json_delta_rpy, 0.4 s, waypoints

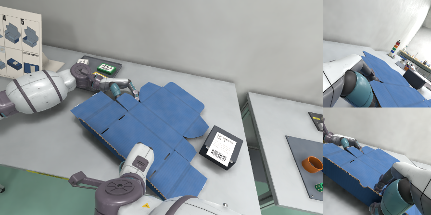R 641 -80 60, 14 24 -96, 99 -2 13, 12, tips 24 41 153, 32 74 154, 6 72 153. L 883 83 32, -30 -85 -43, -92 37 -10, 6, tips 21 -45 153, 30 -71 155, 6 -71 154. Base. Camera 454 -207 599, 63 23 -74, 46 -88 13

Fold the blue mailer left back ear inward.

{"right": {"position": {"x": 10.3, "y": 6.9, "z": -2.2}, "rotation": {"roll": -4.8, "pitch": 2.2, "yaw": 0.4}, "grip": 0.20, "thumb": {"thumb_x": -2.3, "thumb_y": -6.8, "thumb_z": 0.0}, "index": {"index_x": -2.6, "index_y": 6.4, "index_z": -0.1}, "middle": {"middle_x": 0.0, "middle_y": 9.6, "middle_z": 0.8}}, "left": {"position": {"x": -0.1, "y": 0.2, "z": 0.3}, "grip": 0.06, "thumb": {"thumb_x": -0.1, "thumb_y": 0.1, "thumb_z": 0.7}, "index": {"index_x": -0.2, "index_y": -0.2, "index_z": -0.4}, "middle": {"middle_x": -0.3, "middle_y": -0.7, "middle_z": -0.4}}, "base": {"forward": 0.1, "left": -0.2, "turn_left": 0.0}}
